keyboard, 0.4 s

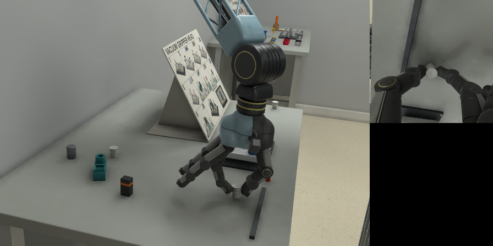R 138 455 824, -6 100 0, -100 -6 2, 16, tips 0 -21 176, 30 123 159, 0 19 178, -30 119 162. Base. Camera 488, 2 35 93, 100 -5 0

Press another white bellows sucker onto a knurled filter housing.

> d1 r38 w2 x16 thumb 0 12 -6 index 0 -9 7 middle 0 -16 -11 ring 0 -12 10
